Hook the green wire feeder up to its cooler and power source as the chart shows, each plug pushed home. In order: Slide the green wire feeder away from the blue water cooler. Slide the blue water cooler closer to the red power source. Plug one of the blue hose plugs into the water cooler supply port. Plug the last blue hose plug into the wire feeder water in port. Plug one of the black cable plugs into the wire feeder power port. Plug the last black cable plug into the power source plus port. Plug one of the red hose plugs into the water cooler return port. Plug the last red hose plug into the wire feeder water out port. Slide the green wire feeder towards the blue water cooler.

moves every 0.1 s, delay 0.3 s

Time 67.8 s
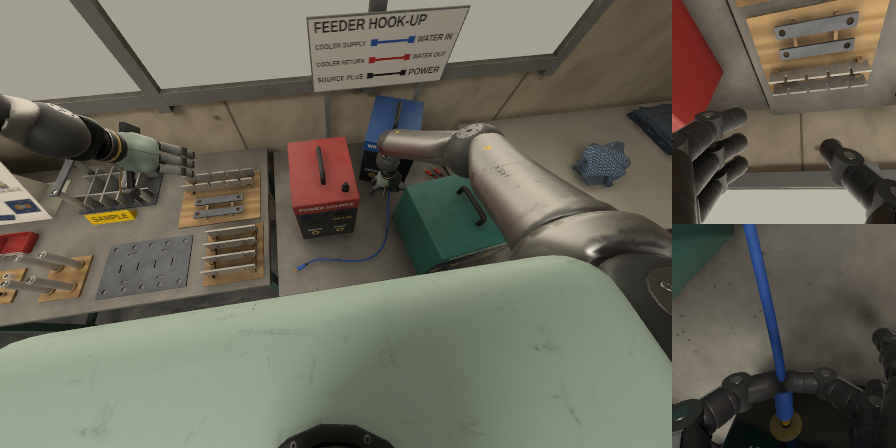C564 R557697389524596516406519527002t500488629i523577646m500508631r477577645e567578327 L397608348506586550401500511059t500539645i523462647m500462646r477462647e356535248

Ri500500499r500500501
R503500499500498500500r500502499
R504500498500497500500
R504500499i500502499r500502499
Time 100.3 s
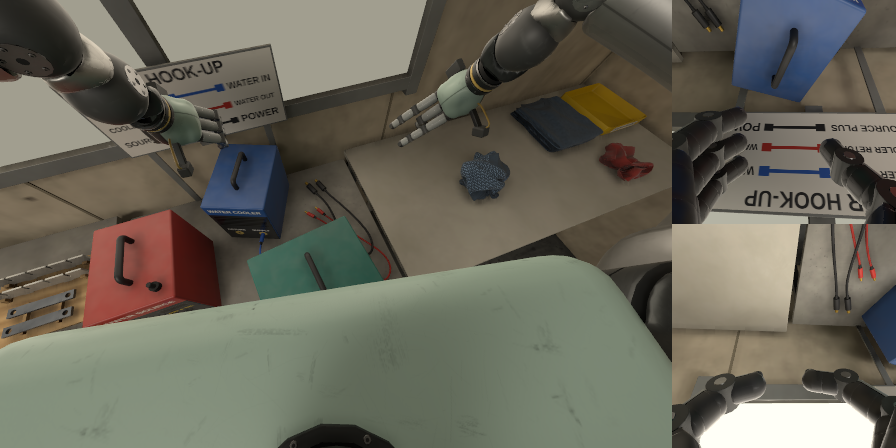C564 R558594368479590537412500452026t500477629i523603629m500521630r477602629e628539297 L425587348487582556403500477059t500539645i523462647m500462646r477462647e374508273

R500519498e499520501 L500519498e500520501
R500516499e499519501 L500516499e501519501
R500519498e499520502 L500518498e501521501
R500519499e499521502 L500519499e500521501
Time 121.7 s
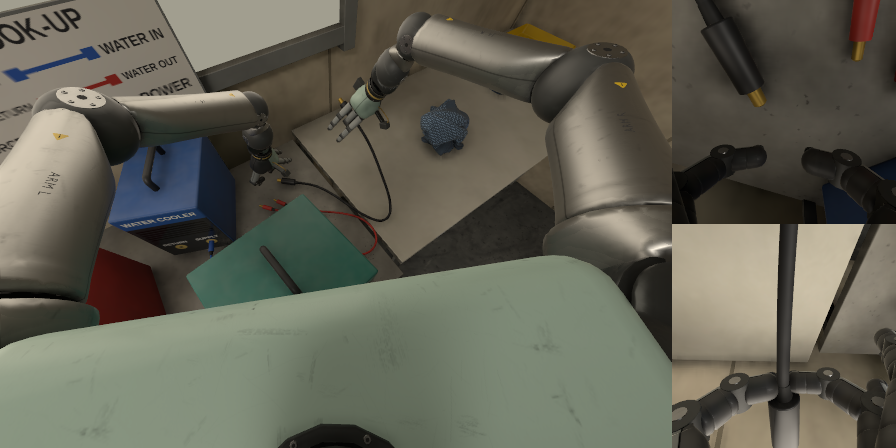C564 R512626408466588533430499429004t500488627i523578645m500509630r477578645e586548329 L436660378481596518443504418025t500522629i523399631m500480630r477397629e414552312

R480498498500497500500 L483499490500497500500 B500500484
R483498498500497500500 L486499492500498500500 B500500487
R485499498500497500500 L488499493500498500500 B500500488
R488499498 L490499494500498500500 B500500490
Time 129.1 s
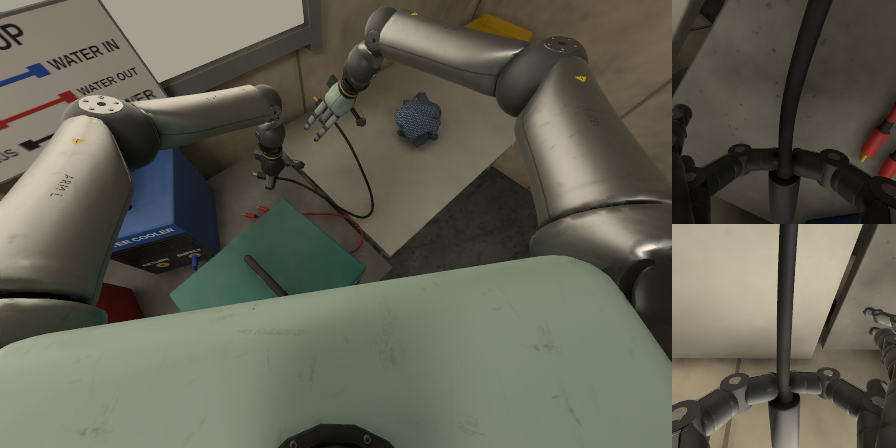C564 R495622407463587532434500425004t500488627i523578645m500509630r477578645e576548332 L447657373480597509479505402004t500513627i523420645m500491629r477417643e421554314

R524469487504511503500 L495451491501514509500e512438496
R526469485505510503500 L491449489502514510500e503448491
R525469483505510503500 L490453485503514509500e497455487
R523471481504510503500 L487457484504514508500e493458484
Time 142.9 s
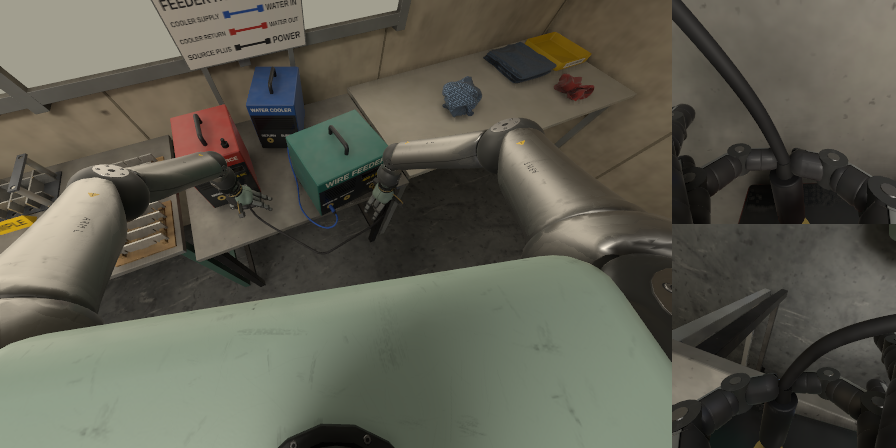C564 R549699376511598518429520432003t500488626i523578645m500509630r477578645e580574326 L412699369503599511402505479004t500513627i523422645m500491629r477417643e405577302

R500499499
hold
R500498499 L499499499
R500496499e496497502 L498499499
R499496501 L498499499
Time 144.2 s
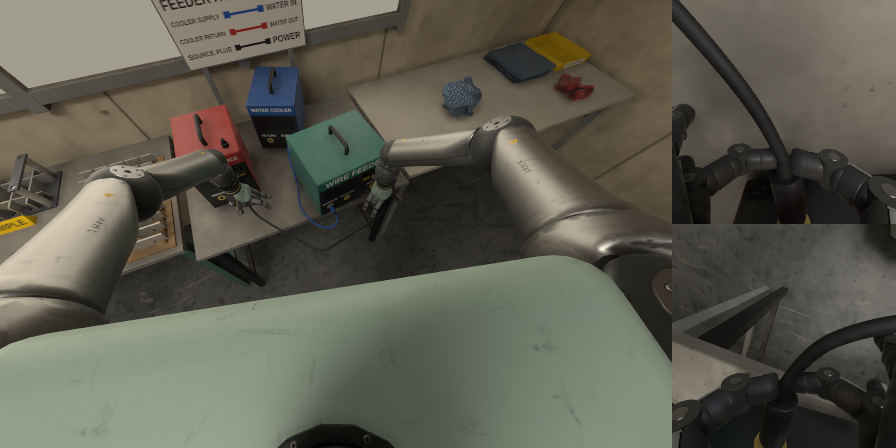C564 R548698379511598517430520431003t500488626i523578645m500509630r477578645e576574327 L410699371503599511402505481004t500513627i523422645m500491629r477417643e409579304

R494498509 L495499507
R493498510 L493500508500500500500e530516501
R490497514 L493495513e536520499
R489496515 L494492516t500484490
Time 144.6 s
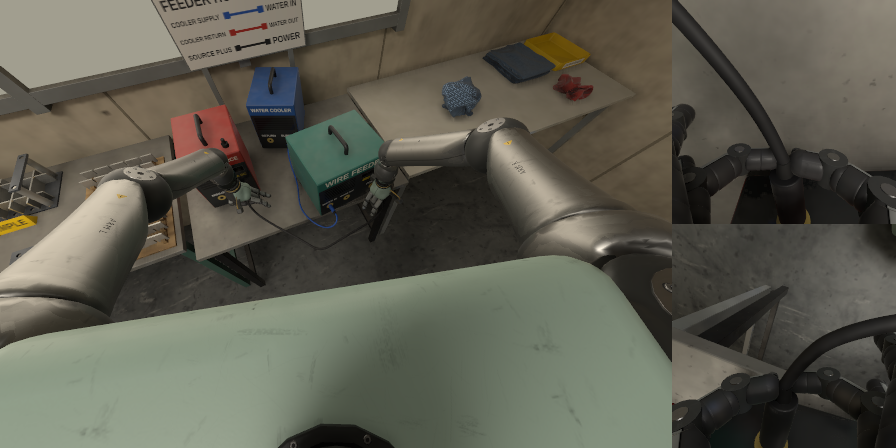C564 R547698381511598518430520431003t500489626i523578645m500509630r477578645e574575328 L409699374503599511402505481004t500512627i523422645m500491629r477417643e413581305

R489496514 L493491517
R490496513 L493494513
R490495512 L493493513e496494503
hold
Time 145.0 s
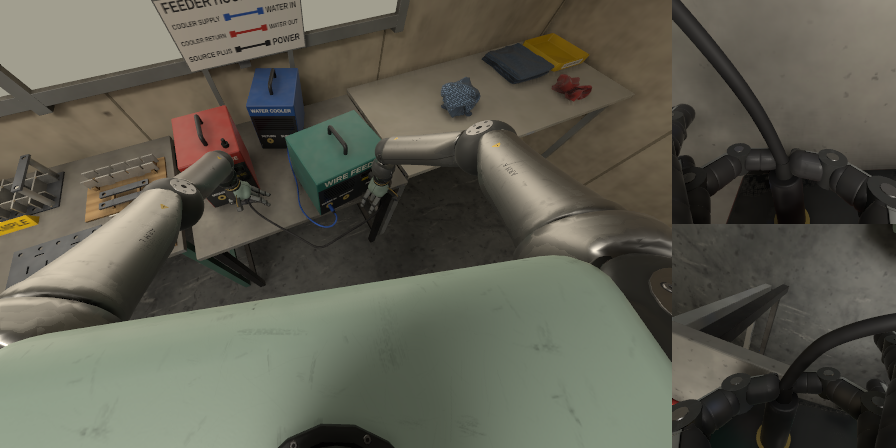C564 R545699385511598517430520431003t500489626i523578645m500510630r477578645e568577330 L407700377503599510402505479004t500512626i523422645m500490629r477417643e424589306

hold
hold
R494498506 L495495507e496494502
R498500500 L498497500e487489503
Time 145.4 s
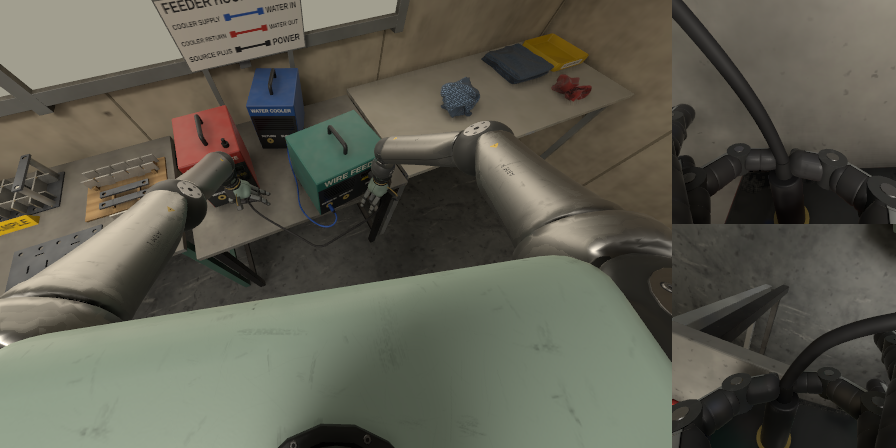C563 R545699385511598517430520431003t500489626i523578645m500510630r477578645e568577330 L407700378503599510402505479004t500512626i523422645m500490629r477417643e423589307

R500500497 L500497495e479488501
R501499495 L501496493e478491499
R501498495 L501495493e487495499
L501495494
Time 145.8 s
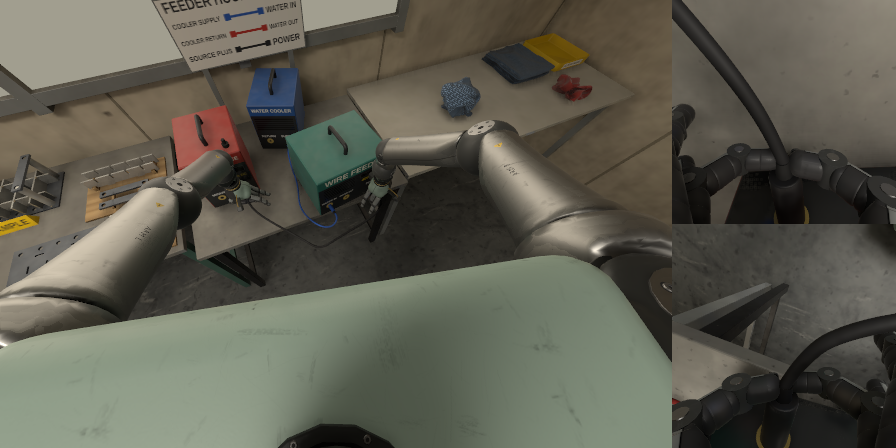C564 R546699384511598518430520431003t500489626i523578645m500510630r477578645e570577329 L408700377503599511402505479004t500512626i523422645m500490629r477417643e421586306

hold
hold
R501498497 L500497496r500497498
R500499498t500510494i500505498m500478484r500506498 L500498498500501500500t500489493i500494498m500521485
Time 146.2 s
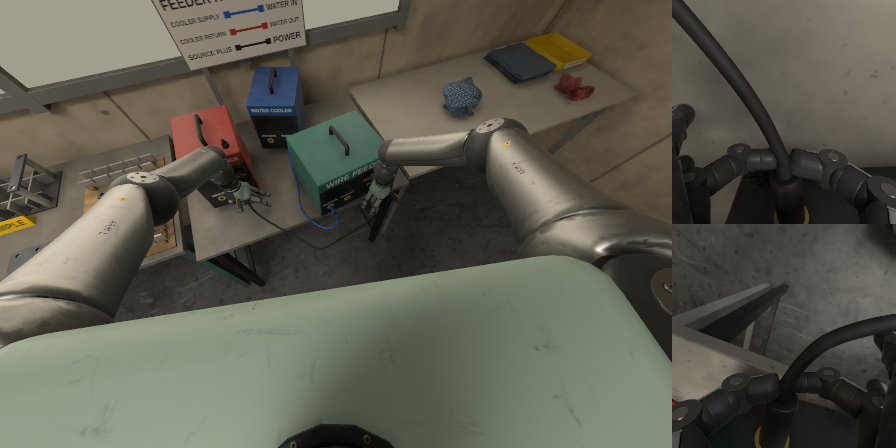C564 R547699381511598518430520431003t500489626i523578645m500510630r477578645e574575326 L409699373503599511402505480004t500512627i523422645m500490629r477417643e415583303

R500499499t500498500i500514492m500495495r500516491 L500498498t500501500i500486493m500504496r500490493
Rt500489503i500518489m500510500r500519489 Lt500510502i500482489m500490501r500484489
Rt500487504m500514500r500516490 Lt500512502i500483488m500486501r500484488
R501498499t500486504i500512492m500515500r500512491 L499497497t500513502i500488491m500485501r500488491
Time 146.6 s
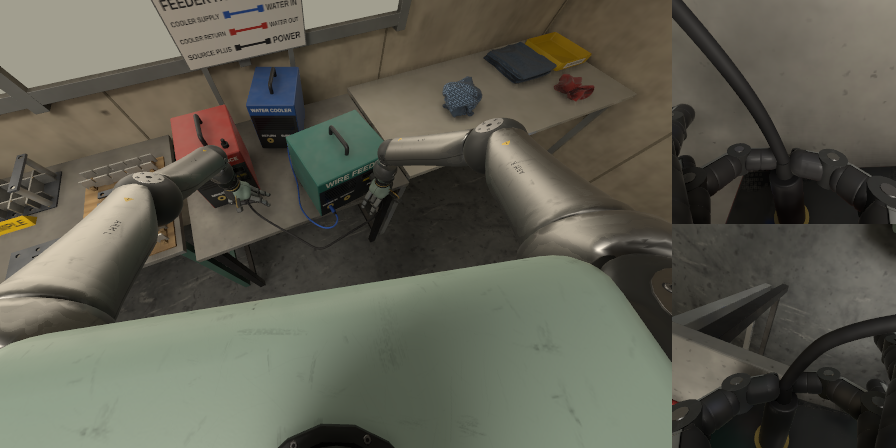C564 R547699381511598518430520431003t500489626i523579645m500510630r477579645e574575327 L409699374503599510402505480004t500512627i523421645m500490630r477417644e417584304

R500492497t500491502i500508494r500507494 L500492495i500491493m500491500
R500485495t500497500i500506495m500503500 L501485492t500503500m500498500r500495496
R500481492t500501499m500499500r500504496 L501478490
R501478489 L502473487t500499500r500496497
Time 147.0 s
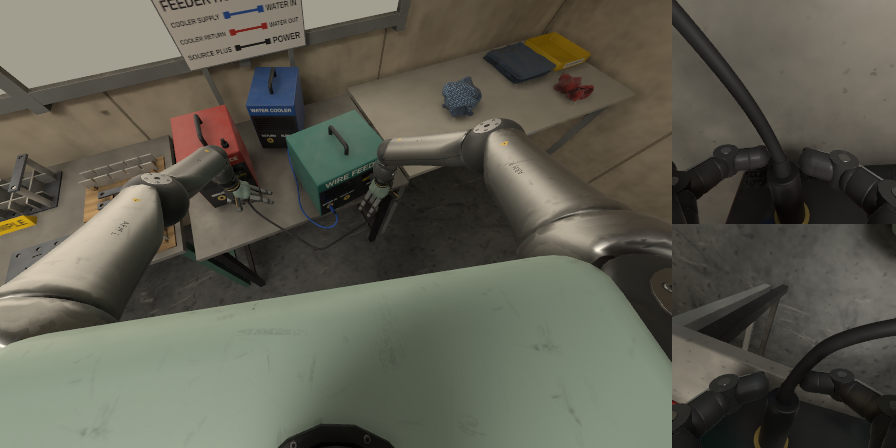C564 R546699381511598518431520431025t500478629i523597634m500521630r477599633e573576327 L409699375503599511402505481025t500522629i523402633m500479631r477405636e418585304

R501471488 L504464484501500500500r500496496e459480486
R502465487 L505456483503501501500
R503461488e516474501 L506451483505501501500r500496496
R504460490 L506449483506501501500r500496496
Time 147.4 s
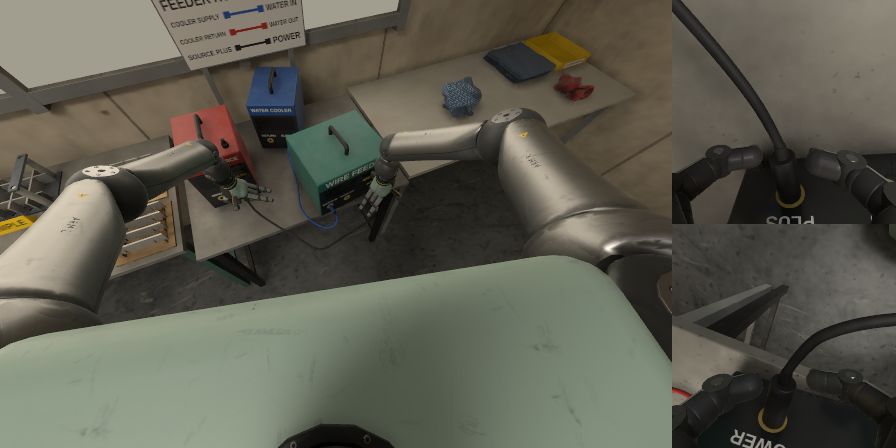C564 R547690378511598518431520431030t500476629i523602629m500523630r477600632e582568328 L409689371503599511402505481030t500525628i523397629m500477630r477401632e397574299

R504460491 L506449483506501502500r500496496
R502460492500500501500 L505450484506501502500
R498461493499500502500 L501452483507500502500
R494461494498499503500 L496452481507500502500
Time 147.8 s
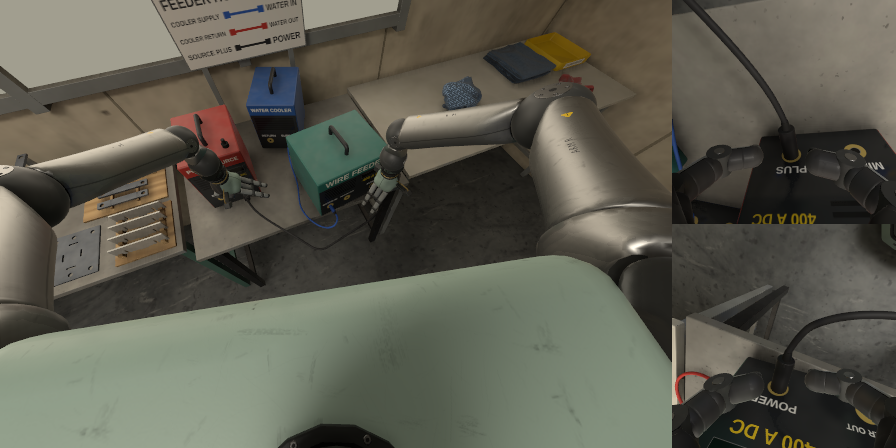C564 R548673374511598518431520431029t500476629i523602629m500523630r477600632e590556327 L411668364500598519402504482030t500525629i523397629m500477630r477401632e379563289

R489463494498498505500 L490455479507501502500
R484464494498498507500e507482498 L485457478507501502500r500496496
R481465494497498507500 L480459477506501502500
R480466496497498508500 L477459478506501501500
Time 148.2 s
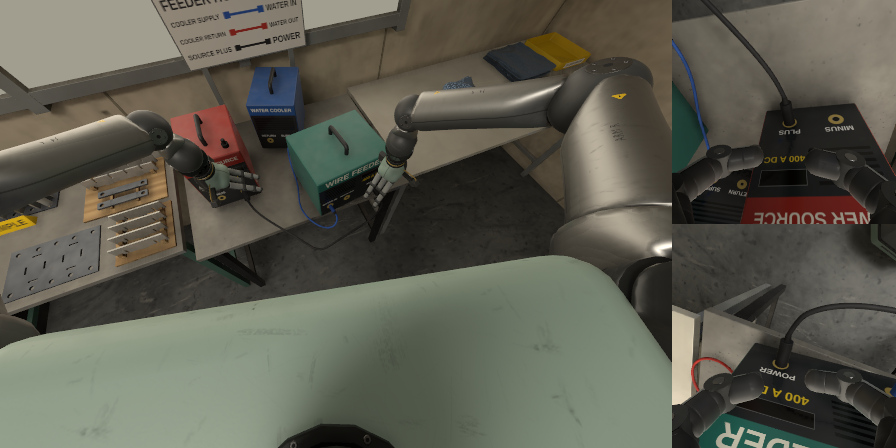C564 R547658372508598517431518430029t500476629i523602629m500523630r477600632e595550326 L411650358498596529402503483030t500525629i523397629m500477630r477402633e371556281

R479467497497498509500 L474461479507501502500e482484460
R479467498497498509500 L474461479507501502500r500496496
R482470498497499508500 L478465481506501502500
R485476497497499507500 L483472483505500501500
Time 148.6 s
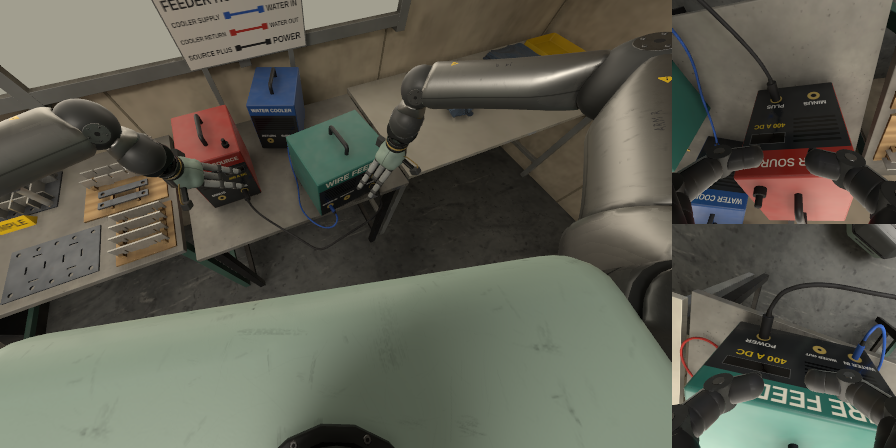C564 R539643370496599514432508427029t500476629i523602629m500523630r477600632e599543324 L403631349496592539401502485030t500525629i523397629m500477630r477402633e361549265

R488482498498499506500 L487478488503500501500
R491487498498499504500 L491484491502500501500r500496496
R496493498 L496491496
hold
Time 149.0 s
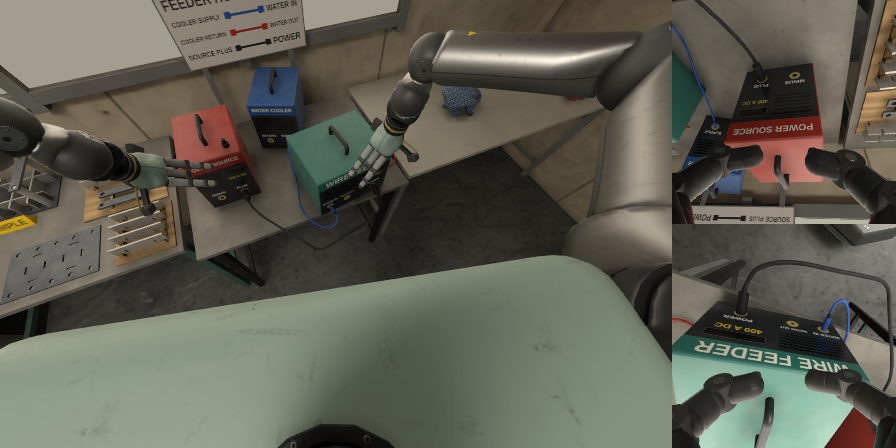C564 R530631369484598510433497426029t500476629i523602629m500523630r477600632e600539323 L393616342494588548401501486030t500525629i523397629m500477630r477402633e355545248

hold
Lr500496496
hold
hold
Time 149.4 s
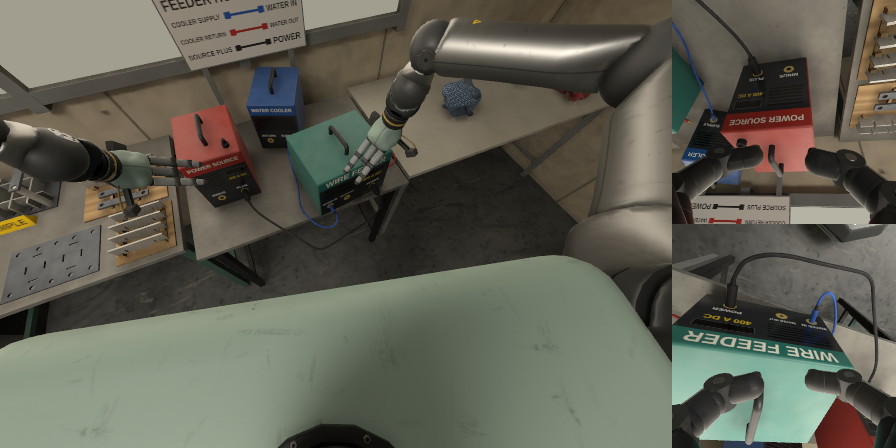C564 R527627369481598508434493425029t500476629i523602629m500523630r477600632e600538323 L390612340493587549401500486030t500525629i523397629m500477630r477402634e355544243

R502499499 L502499498
hold
Lr500496497
hold
hold
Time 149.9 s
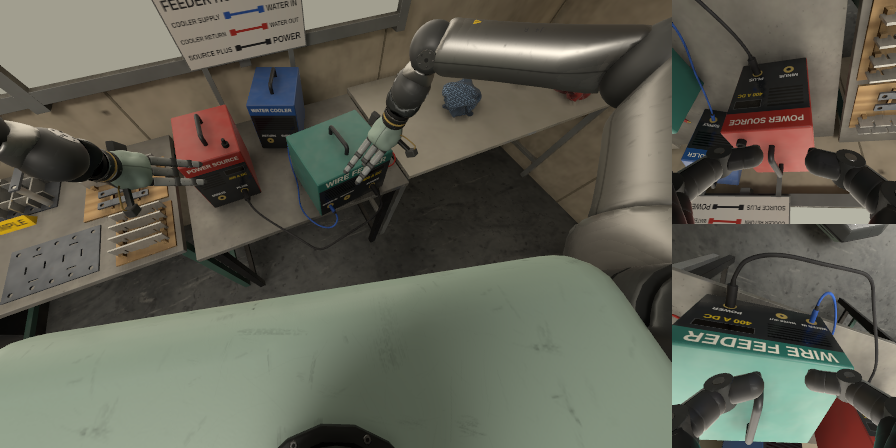C564 R528627369481598508434493425029t500476629i523602629m500523630r477600632e600538323 L390612339493587549401500486030t500525629i523397629m500477630r477403634e355544243

Lr500496496 B501500500
B505499502
R501500499 Lr500496497 B511497503
B517495505
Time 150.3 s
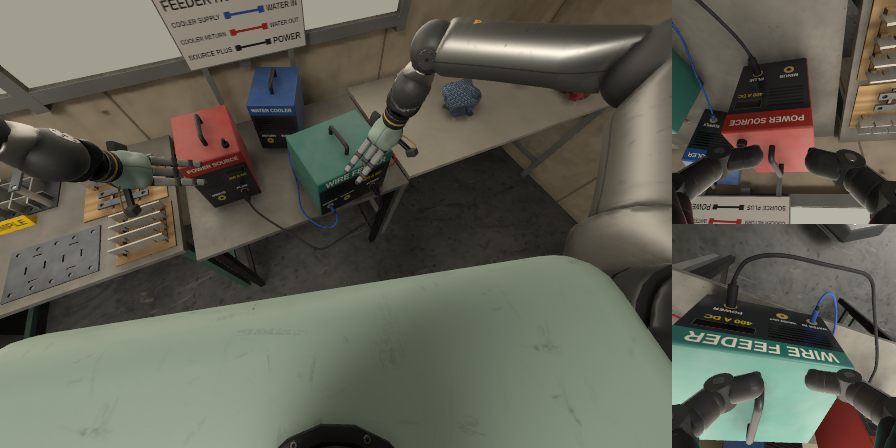C564 R528627369481598508434493425029t500476629i523602629m500523630r477600632e600538323 L390612339493587549401500486030t500525629i523397629m500477630r477401632e355544243

B523494507
R502501502 Lr500499499 B528493508
B534492509
B538491511
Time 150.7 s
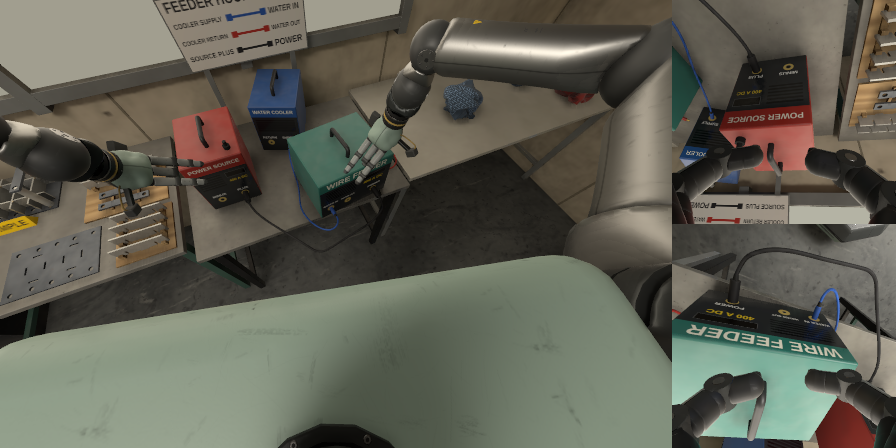C564 R528627370481598508434493425029t500476629i523602629m500523630r477600632e600538325 L390612340493587549401500486030t500525629i523397629m500477630r477399630e355544245

B542490513
B545490514
B547489514
B551488515
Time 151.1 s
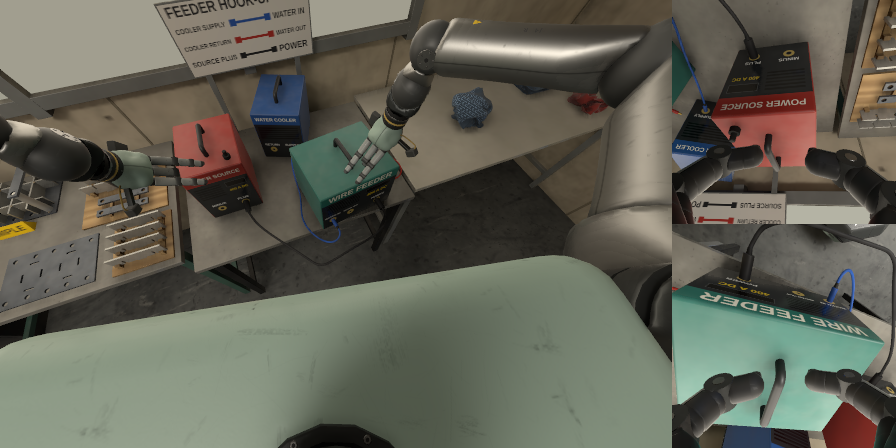C564 R528627369481598508434493425029t500476629i523602629m500523630r477600632e600538324 L390612340493587549401500486030t500525629i523397629m500477630r477398629e355544244

B554487516
B555487516
B556487516
B556487516
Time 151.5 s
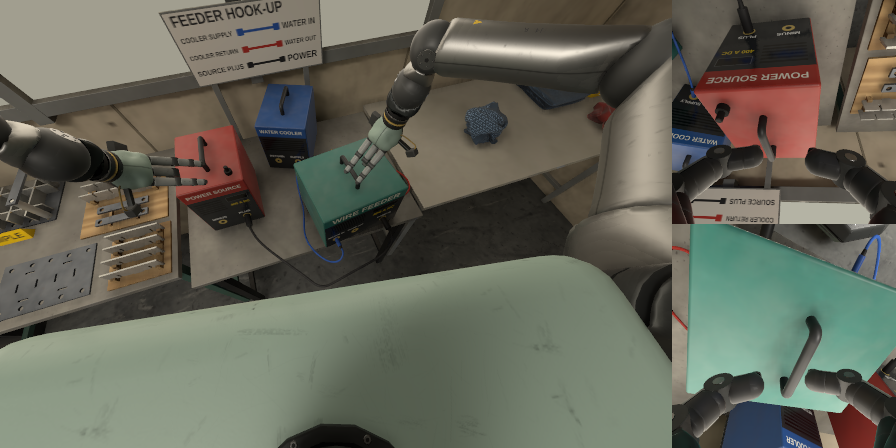C564 R528627369481598508434493425029t500476629i523602629m500523630r477600632e601538324 L390612340493587549401500486030t500525629i523397629m500477630r477398629e355544244

B556487516
B554487516
B552488516
B551488515
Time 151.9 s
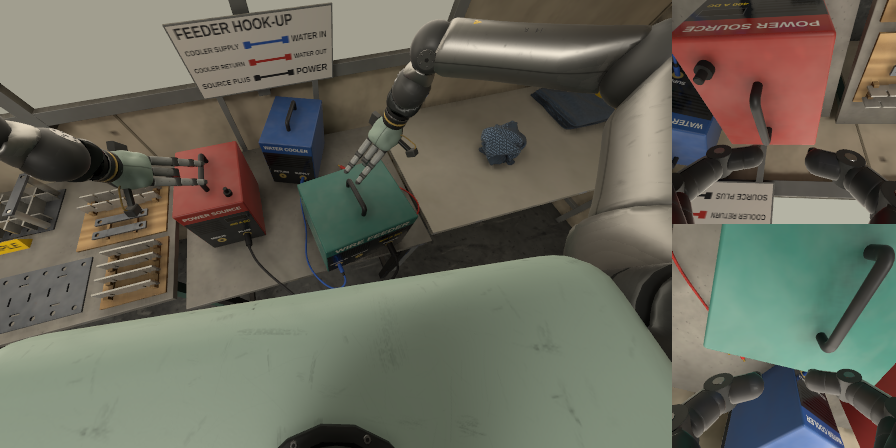C564 R528627369481598508434493425029t500476629i523602629m500523630r477600632e600538323 L390612339493587549401500486030t500525629i523397629m500477630r477398629e354544243

B548488514
B544489513
B541490512
B536492511
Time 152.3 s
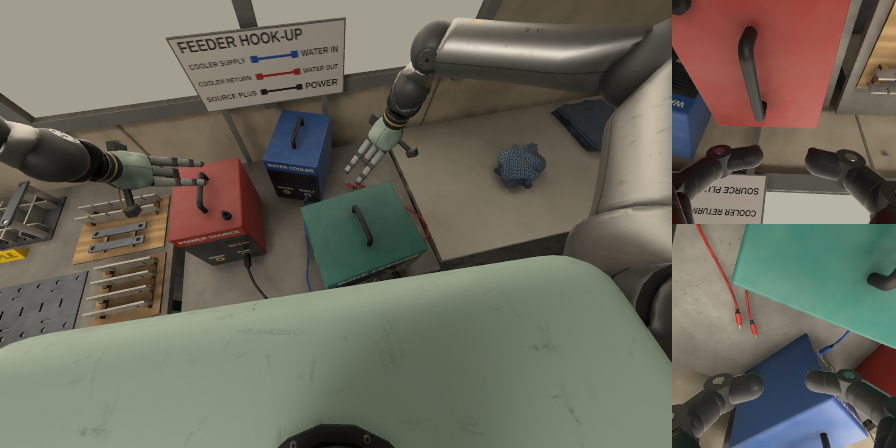C564 R528627369481598508434493425029t500476629i523602629m500523630r477600632e601538323 L390612339493587549401500486030t500525629i523397629m500477630r477398629e355544243

B532493510
B527493508
B522494506
B515496504
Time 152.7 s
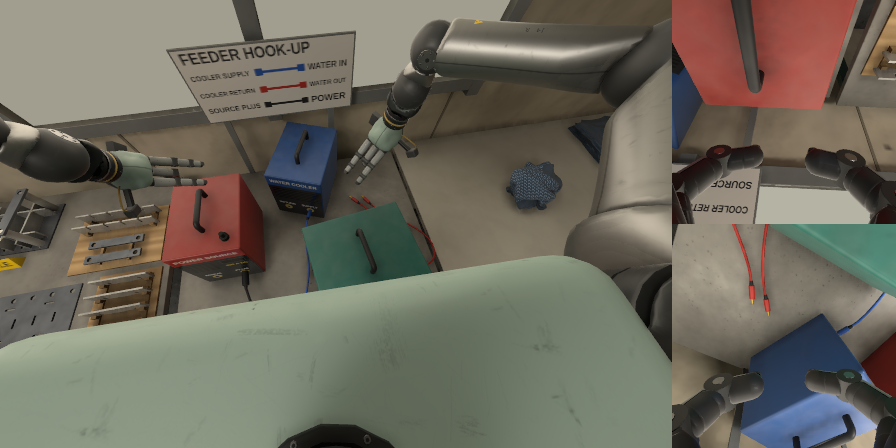C564 R528628368481598508434493425029t500476629i523602629m500523630r477600632e600538322 L390612339493587549401500486030t500525629i523397629m500477630r477398629e354544242

B510498503
hold
hold
hold
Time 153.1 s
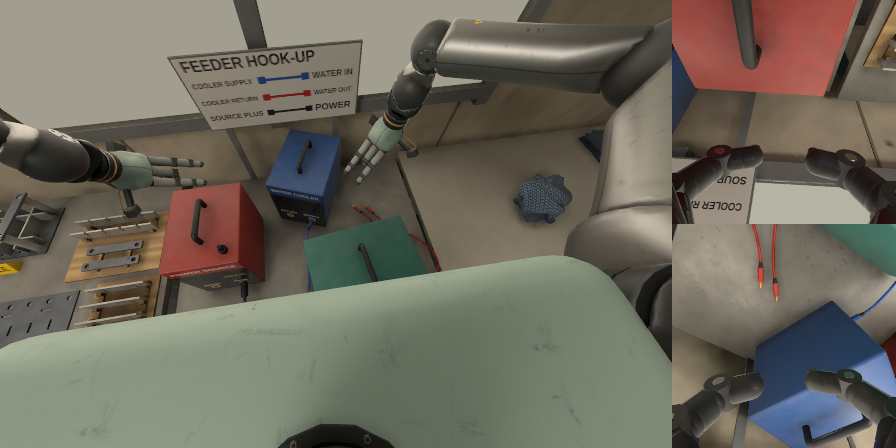C564 R528628368481598508434493425029t500476629i523602629m500523630r477600632e601538322 L390612339493587549401500486030t500525629i523397629m500477630r477398629e354544242

hold
hold
hold
R501511499t500502500m500497500r500503497
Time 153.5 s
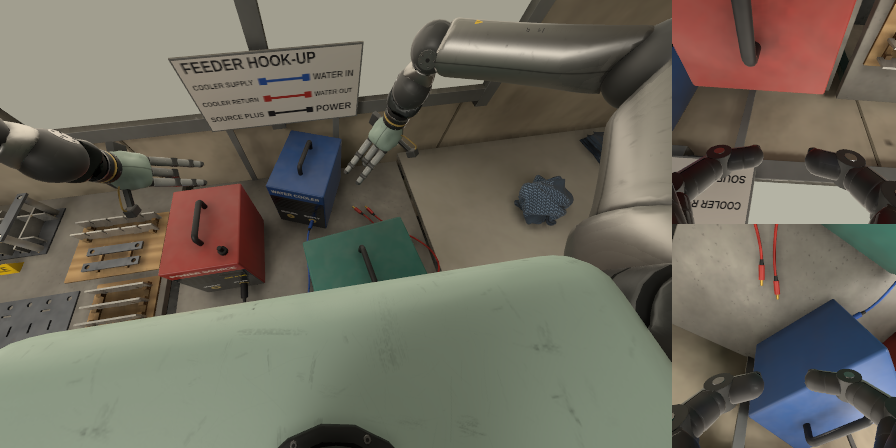C564 R528627369481598508434493425029t500476629i523602629m500523630r477600632e601538323 L390612339493587549401500486030t500525629i523397629m500477630r477398629e355544243

R501524497t500501499m500497499
R502536495t500507497i500496503m500488495r500501499
R502543495t500502500i500501500m500498500r500503497
R502548495t500503499i500500501m500495499r500503497
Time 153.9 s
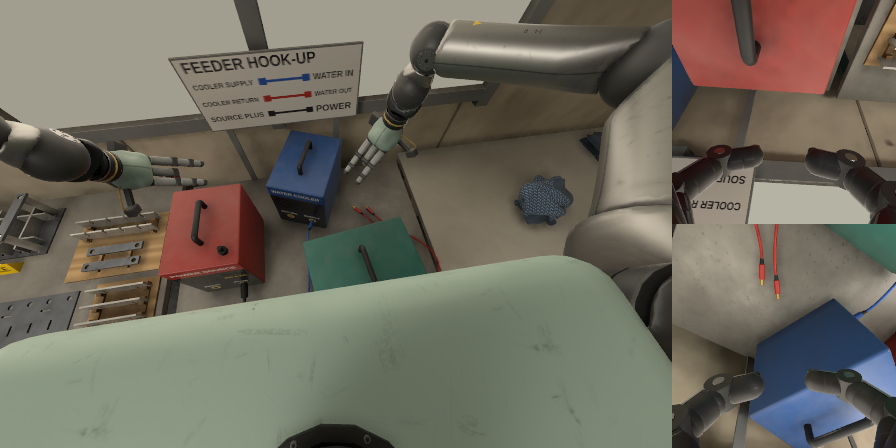C564 R528629369481598508434493425029t500476629i523602629m500523630r477599632e600539323 L390613339493587549401500486030t500525629i523397629m500477630r477398629e355544243

R502549496t500509496i500497503m500487494r500501499e494524502
R502548496t500500501i500501500m500502502r500504496e491522503
R502548495r500503498
R503547497r500503498
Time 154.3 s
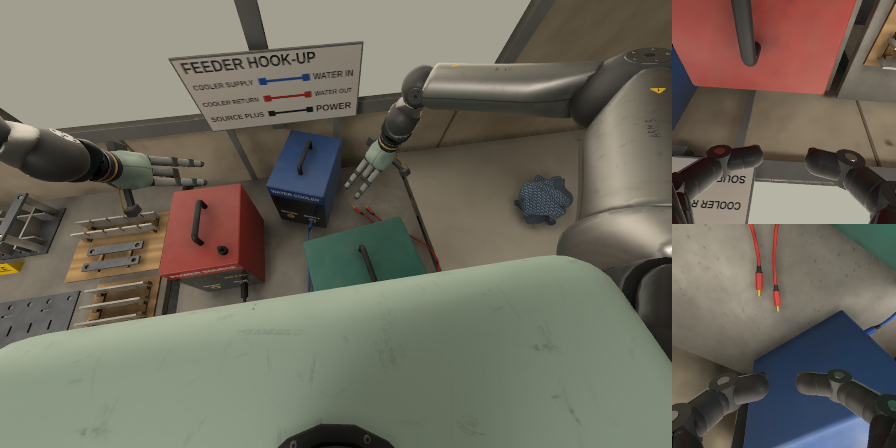C564 R528648367481598507434493425019t500480628i523602629m500516629r477598633e599549324 L390612339493587549401500486030t500525629i523397629m500477630r477398629e355544243

R504548497i500502498r500504496
R503548497r500503497
R502546496r500504496
R501541496r500503498
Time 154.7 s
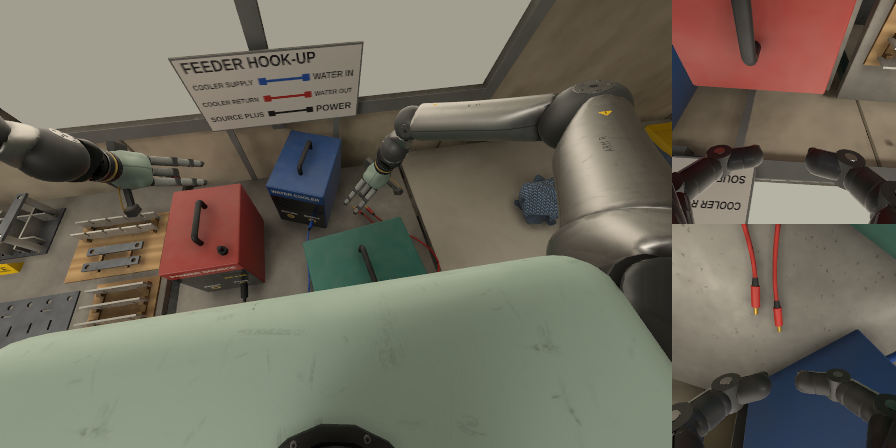C564 R529669366481598507434493425018t500481629i523602630m500517630r477599632e595559325 L390612339493587549401500486030t500525629i523397629m500477630r477398629e355544243

R501535498
R501525499r500504496
R501517498r500502498e490509500
R501508498
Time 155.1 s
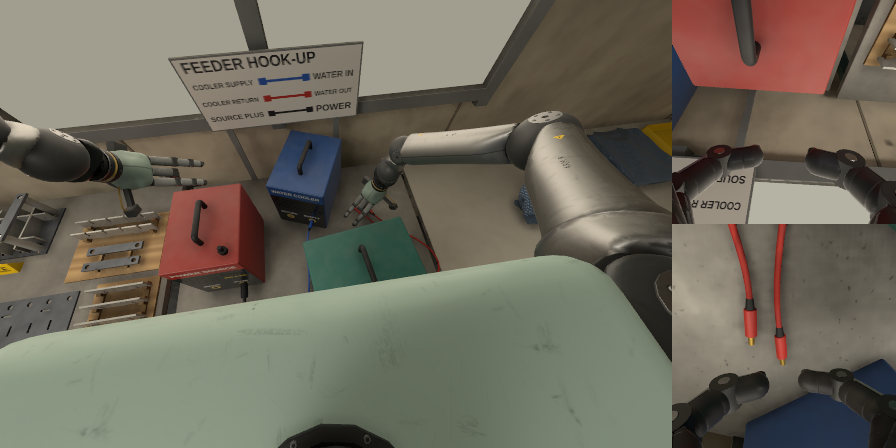C564 R529689365481598507434493425021t500480629i523602629m500518631r477599632e590571324 L390612339493587549401500486030t500525629i523397629m500477630r477398629e355544243

R501502499
hold
R501499499
R500500499
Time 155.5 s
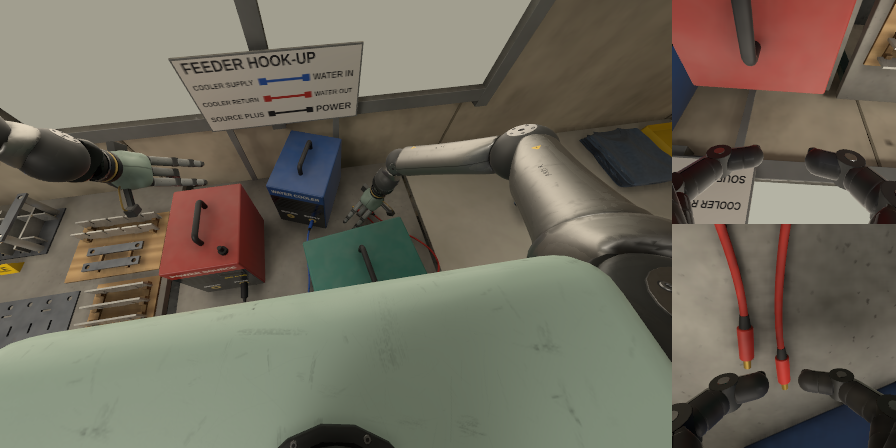C564 R529698365481598508434493425021t500480629i523602629m500518631r477602629e586576324 L390613339493587549401500486030t500525629i523397629m500477630r477398629e355544243

R498507499
R496515498
R495519498
R496517500
R498514499
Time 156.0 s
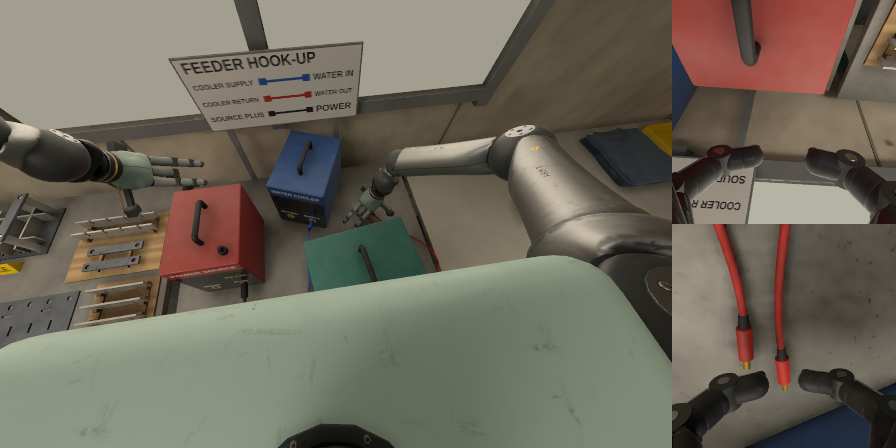C564 R529699365481598508434493425021t500480629i523602629m500518631r477602629e585577324 L390613339493587549401500486030t500525629i523397629m500477630r477398629e355544243

R499510498
R497508494
R494509490499500501500
R495510490
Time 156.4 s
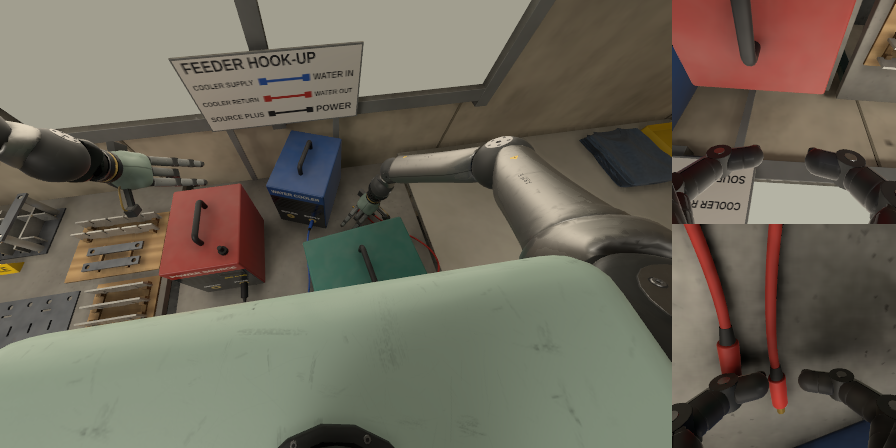C564 R527706365481598508434493425020t500480628i523602629m500518631r477602629e581582323 L390613339493587549401500486030t500525629i523397629m500477630r477398629e355544243

R498511493t500499502
hold
hold
hold
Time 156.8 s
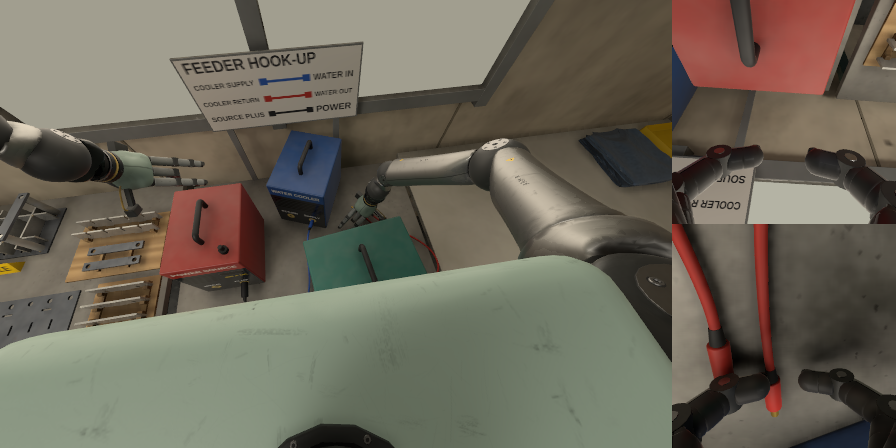C564 R525707364482598510433495426020t500481627i523602629m500518631r477602629e580583324 L390613340493587549401500486030t500525629i523397629m500477630r477398629e355544244

hold
Rt500497503
hold
Rt500497503
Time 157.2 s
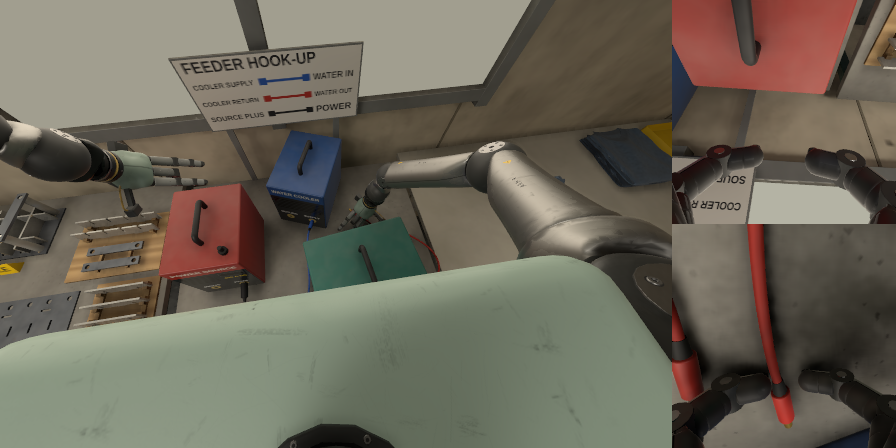C564 R524709362481598508434493426019t500481627i523602629m500518631r477602629e579584322 L390613339493587549401500486030t500525629i523397629m500477630r477398629e355544243

Rt500500502m500498500
R503501500t500504501m500495500
R504501502
Rt500503501m500495500
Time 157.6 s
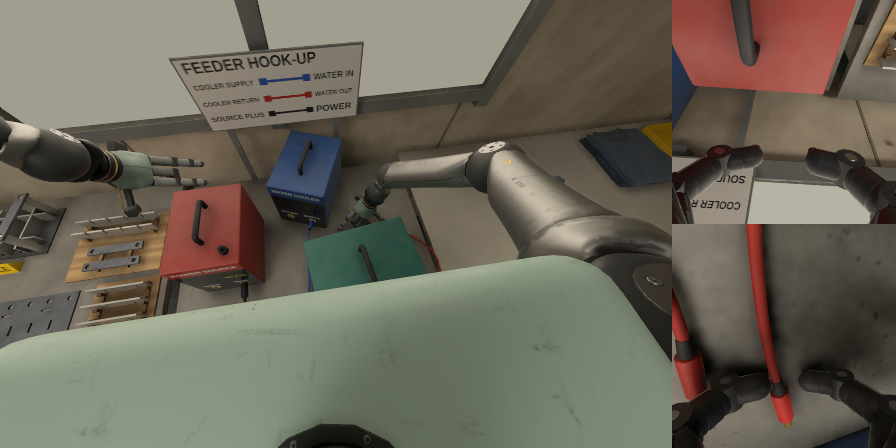C564 R525709363481598508434493426019t500481628i523602629m500518631r477602629e579584323 L390613340493587549401500486030t500525629i523397629m500477630r477398629e355544243

R502501499t500502501m500495500
Rm500495500
Rt500502501m500495500
Rt500503501m500498500
